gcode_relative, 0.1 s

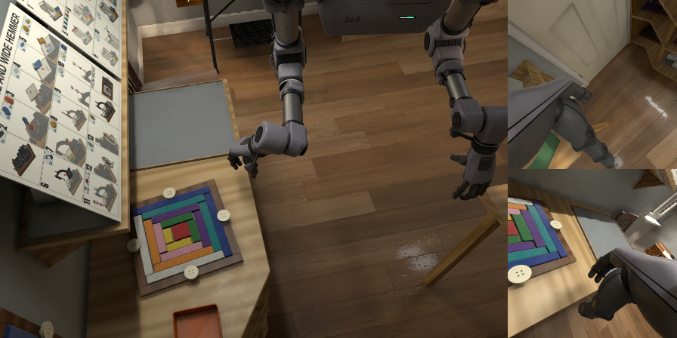R 175 -323 915, 6 8 -100, -66 -75 -10, 49, tips 15 15 125, 23 79 125, 5 79 125, -11 40 66, -27 37 59. L 223 299 916, -39 0 -92, -92 -1 39, 96, tips 15 12 123, 26 -105 124, 5 -106 125, -16 -106 122, -40 -102 103. Base. Camera 842 -285 1881, -57 -1 -82, 2 100 -3

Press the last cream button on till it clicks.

G4 P0
